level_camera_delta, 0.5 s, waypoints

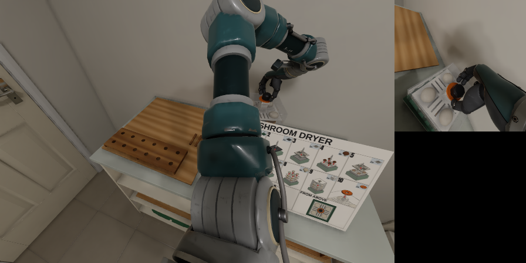R 303 360 581, 0 100 -1, -28 0 96, 45, tips 15 17 124, 24 77 125, 6 77 125, -10 40 66, -21 39 60. Base. Head -68 45. Camera 614, 0 71 70, 100 0 0

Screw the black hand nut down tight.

R500500498501433501500t500500500i500500500m500500500r500500499l500500500 B500500500
